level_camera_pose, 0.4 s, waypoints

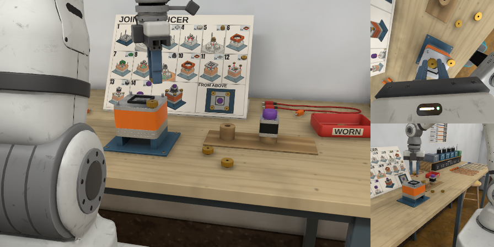R -68 180 776, 1 100 0, 30 0 -96, 23. Base. Camera 334, 0 35 94, 100 1 0
R483545444501600500530500404023 B500500500

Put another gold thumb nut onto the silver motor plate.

R477545448500600501559500419019
